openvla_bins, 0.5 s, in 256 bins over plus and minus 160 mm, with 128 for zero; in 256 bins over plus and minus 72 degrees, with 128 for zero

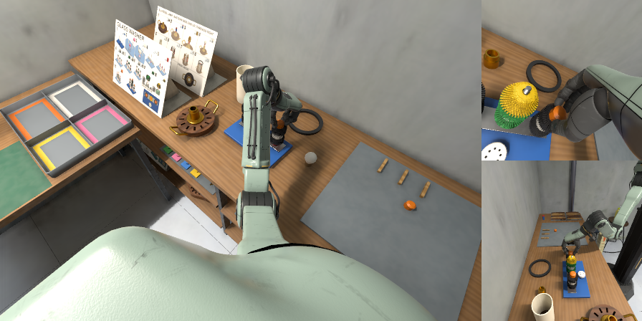R 146 -143 838, 0 57 82, 88 -38 27, 24, tips 18 35 148, 31 79 149, 8 78 149, -14 48 73. Base. Camera 767, 0 -57 -82

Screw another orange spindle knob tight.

127 128 128 129 122 120 60 126 115 131 129 134 130 128 135 130 128 128 130 128 128 128
